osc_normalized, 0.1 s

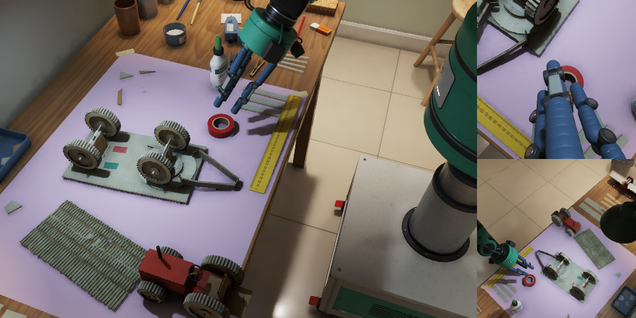R 589 211 854, 39 36 -85, 92 -14 37, 33. Camera 326 885 1512, 21 -61 -76, -94 -34 1

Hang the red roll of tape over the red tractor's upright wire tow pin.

[-0.014, -0.014, -0.045, 0.070, 0.022, -0.039, 0.48]
